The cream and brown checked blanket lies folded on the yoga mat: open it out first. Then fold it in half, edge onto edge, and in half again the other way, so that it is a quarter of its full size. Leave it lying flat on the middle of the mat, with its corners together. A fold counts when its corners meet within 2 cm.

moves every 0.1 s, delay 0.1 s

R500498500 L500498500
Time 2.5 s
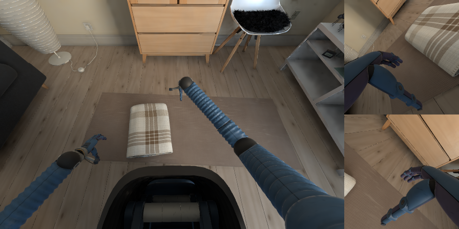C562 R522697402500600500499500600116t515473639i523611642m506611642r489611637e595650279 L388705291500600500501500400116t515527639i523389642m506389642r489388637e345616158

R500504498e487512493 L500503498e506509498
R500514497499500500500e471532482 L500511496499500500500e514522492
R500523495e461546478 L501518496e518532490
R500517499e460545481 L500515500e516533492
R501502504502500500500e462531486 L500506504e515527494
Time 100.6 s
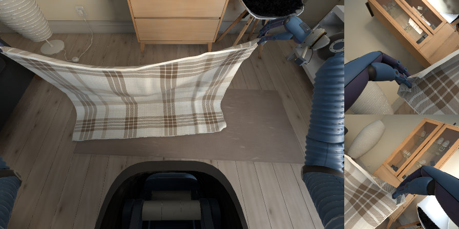C566 R603592383457572554458431559006t515532645i515552644m505553642r489545638e651634240 L314593374526574562473567431008t513477644i523455643m505454644r490459637e346627234

R500546541495507496500 L500547540498497502500
R500546541495507495500 L500547540498498502500
R500547541494507495500 L500546541497498502500
R501546541494508496500 L500546541497497501500
R501546542495508496500e474506527 L500547540498497502500
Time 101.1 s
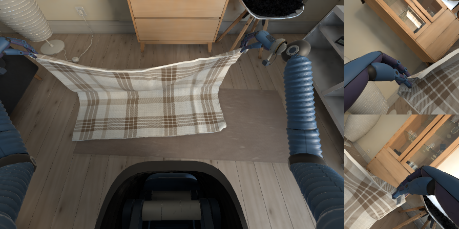C566 R602619405469581549460442571006t515531645i515552643m505553642r489545638e643636251 L314621396522578559474563427008t513478644i523456643m505454644r490459637e353628248

R500545541495507495500e473505529 L500546540498498502500
R500543539495507495500 L500543538498498502500
R501536533496506496500 L500536532498498502500
R501527526497505497500 L501527525498498502500
R501517518498504498500 L500516517
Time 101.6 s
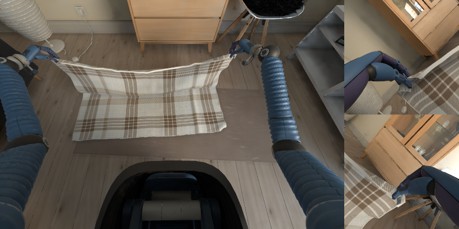C566 R602644424480587544464451580006t515531645i515552643m505552641r489546638e631638264 L314645416519580557475560424008t512478644i523456643m505454644r490459637e361624266

R501509511 L501510510499499501500
R501503505 L500503504
hold
R501497500 L500495499
hold
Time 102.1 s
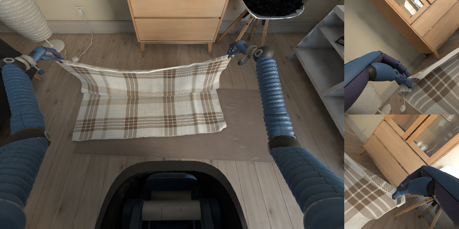C566 R603648429482588544466453581006t515531645i515552643m505552641r489546638e628638268 L314650420518581556475559423008t512478644i523456643m505454643r490459637e363622272

hold
hold
hold
hold
hold
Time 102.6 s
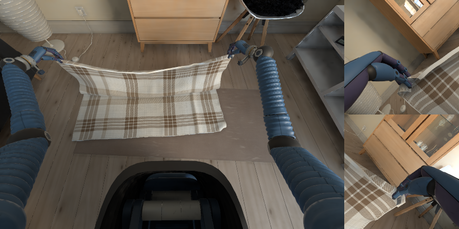C566 R603649429482588544466453581006t515531645i515552643m505552641r489546638e628638269 L314650420518581556475559423008t512478644i523456643m505454643r490459637e363622272

hold
hold
hold
hold
hold
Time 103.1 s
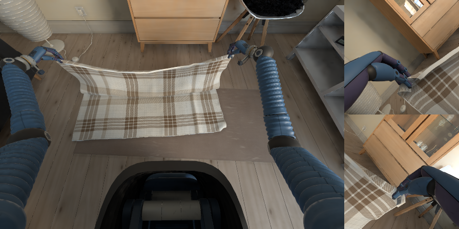C566 R603649429482588544466453581006t515531645i515552643m505552641r489546638e628638269 L314650420518581556475559423008t512478644i523456643m505454643r490459637e363622272

hold
hold
hold
hold
hold
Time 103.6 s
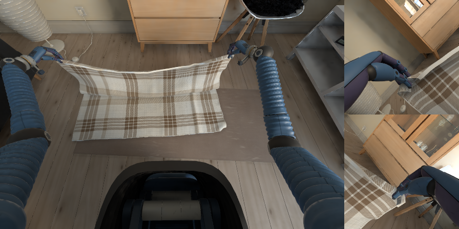C566 R603649429482588544466453581006t515531645i515552643m505552641r489546638e628638269 L314650420518581556475559423008t512478644i523456643m505454643r490459637e363622272

hold
hold
hold
hold
hold
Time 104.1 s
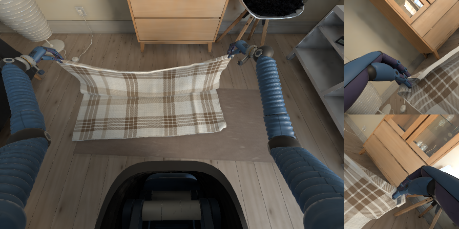C566 R603649429482588544466453581006t515531645i515552643m505552641r489546638e628638269 L314650420518581556475559423008t512478644i523456643m505454643r490459637e363622272

hold
hold
hold
hold
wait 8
R501503490499501500500 L500502489499501501500
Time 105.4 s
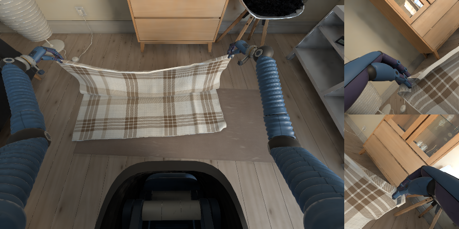C566 R603649429482588544466453581006t515531645i515552643m505552641r489546638e628638269 L314650420518581556475559423008t512478644i523456643m505454643r490459637e363622272

R501509480 L500508476498502501500
R501515469498501499500 L500515463497503501500
R501519461 L501518455497504501500
R500523455498501499500 L502522447496505502500
R501526452498501499500e505518455 L501524444496506502500
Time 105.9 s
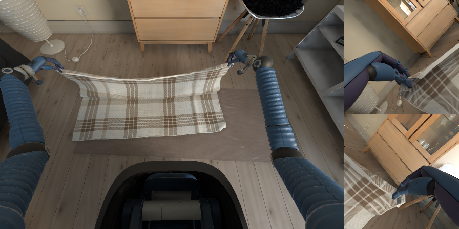C566 R603657414484589542467455583006t515531645i515551643m505552641r489546638e631642257 L314658403519583552470555422008t513478644i523456643m505454643r490459637e361629260

R501528451498501500500e503516453 L501526443496506502500
R501532452498501500500 L501529444496505501500
R500534455498502500500 L501530446496505501500
R500538457498502500500 L501533447496505501500
R500540459 L500536448496505501500
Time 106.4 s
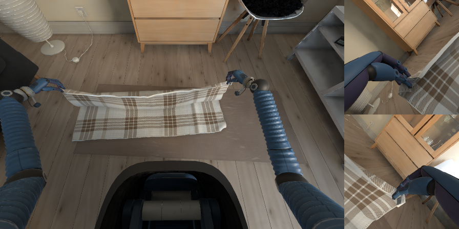C565 R603674389486591540469458585006t515531645i515551643m505552641r489546638e633651232 L315674373521587544461549422008t513478644i523456643m505455643r490459636e359639235

R500541461499502500500 L500537449497505501500
R500543463e490511462 L501538450497505501500
R499545465500502500500e489510465 L501540451497505501500
R500546467500503500500e490507468 L501542453498504501500
R499547469e491504471 L500542454499504501500
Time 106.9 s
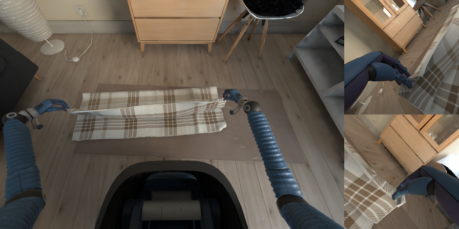C566 R603697369487591540471458586006t515530645i515551643m505552641r489546638e631655210 L315695346523589539454545423008t514478644i523456643m505455643r490460636e361645215

R499547469500502500500e493503474 L500542454498504501500
R500546470500503500500e494502476 L500541455498504501500
R500542473e496501480 L501539459498503501500
R499535477500502500500 L501532465498503501500
R500526483 L500523473
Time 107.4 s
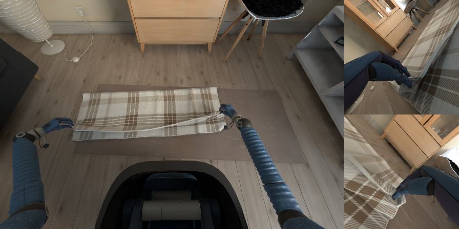C565 R602722354489591540475458587006t514530645i515551643m505552641r489546638e628656196 L315719323524590536449543425008t514478644i523456643m505455643r490460636e366649204

R500517488 L499514483
R500507495 L500506492499501500500
hold
hold
hold
hold
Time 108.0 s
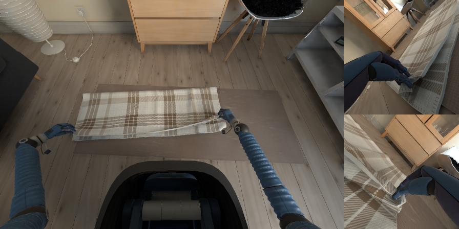C565 R602729350489591540476458588006t514531645i515551643m505552641r489546638e628656193 L315725317525591534448542426008t514478644i523456643m505455643r490460636e367649201

hold
R501500501 L500497500
hold
hold
L500497500
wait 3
R501500492501502500500 L498503497
R503502483501504500500 L497509495
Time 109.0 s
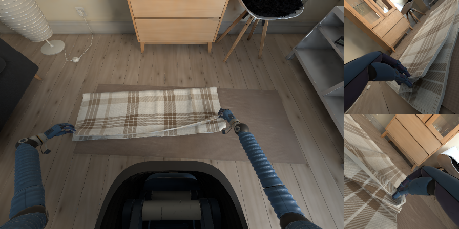C565 R602729350489591540476458588006t514531645i515551643m505552641r489546638e628656193 L315724317525591534448542426008t514478644i523456643m505455643r490460636e367649201

R503504478500505500500 L496512494
R504503479500505500500 L495512494
R503503479500504500500 L495512493500500501500
R504503479500504500500 L495512493
R503503481500504500500 L495510494
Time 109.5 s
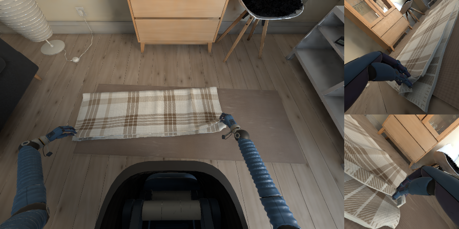C565 R604731340492591542482458589006t514530645i515551643m505552641r489546638e621658181 L313732314525591534448542426008t514478644i523455643m505455643r490460636e367649204

R502503483500504500500 L496508495
R502501491
L499499499
hold
hold
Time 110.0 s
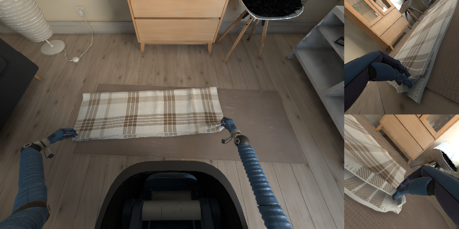C565 R606732333494591542486457589006t514530645i515551643m505552641r489546639e615658174 L312736312525591534448542426008t514478644i524455644m505455643r490460636e367649206

Rt504535494i504478489 Lt503460495i493521488m500512493r500501500
R500498500t502520498i505486493m501499498r500507500 Lt502474499i497509494m500501497r499491502
R500498499t500492501i505509499m501513501r500520500 Lt501500501i501483500m501480500r499475503
Rt497473498i501526499m500521500r500533500 Lt500518499i500472500m500468499r499462502
Rt497468498m500526500r500525499 Lt500525498i499474499m500472499r501470500
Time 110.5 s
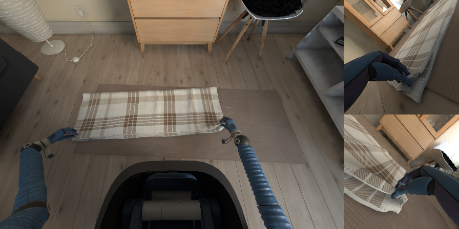C565 R606732333494591542486458590014t516529645i522556643m506560642r489559639e615658174 L312736312525591534448542426015t515474645i525446643m506443643r489445638e367649206

Rt499475497i501523500m500518500r500513499 L500497500i498477498m500483499r501486499
Rt500492498i500509499r500506499 Lt500507498i498490498r500494499
Rt500499500i500504500 Lt500501500i499496500
Rt500502500
R500498499 L500497500r500499500
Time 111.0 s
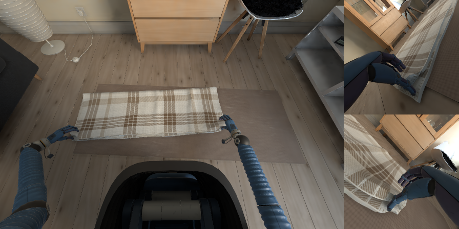C565 R606732333494591542487458590066t515501643i523582642m506582642r489582638e615658174 L312736312524591534447542426063t515497643i523420642m506420642r489420637e366649206

R499497498 L499496499
R499496497 L499495499
R500495496 L499495499
R500495495 L499494498
R499495494 L499494497
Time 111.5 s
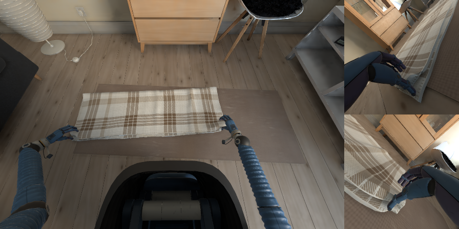C565 R605731332494591542486458590065t515502643i523582642m506582642r489582638e615658173 L311735311524591534447542426063t515498643i523420643m506420642r489420637e366649205

R499494493 L499493497
R499492492e494499491 L498492497
R502486487e496496485 L495489493
R505481483e505491481 L494485489
R509484486500496500500e529484489 L495483490
